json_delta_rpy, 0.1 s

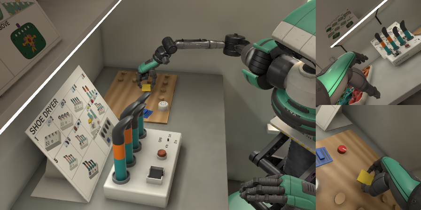R 405 -598 62, 0 0 -100, 87 -50 0, 22, tips 15 21 124, 15 71 125, 6 44 64, -10 41 57, -21 41 52. L 553 245 201, 41 -46 -79, -53 59 -62, 96, tips 15 12 123, 21 -106 124, 4 -106 125, -13 -107 122, -28 -104 102. Base. Camera 1035 565 806, -43 -72 -54, -86 51 1

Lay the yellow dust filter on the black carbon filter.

{"right": {"position": {"x": 0.6, "y": 16.1, "z": 7.5}, "grip": 0.07}}
